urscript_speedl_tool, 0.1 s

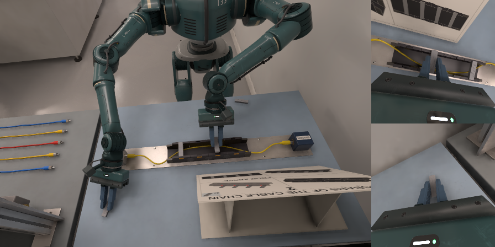R -310 656 150, -18 60 -78, -97 1 23, 15. L 58 599 335, 2 86 -51, -100 -1 -6, 15. Base. Camera 673, -7 82 57, 100 8 0

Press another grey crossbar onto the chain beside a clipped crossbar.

speedl(in_tool([0.000, 0.000, 0.000, 0.00, 0.00, 0.00]), a=5) # right
rq_move(255) # right
speedl(in_tool([-0.036, -0.013, 0.025, 0.03, 0.01, 0.12]), a=5) # left
rq_move(255) # left
set_base([0.000, 0.000, 0.00])
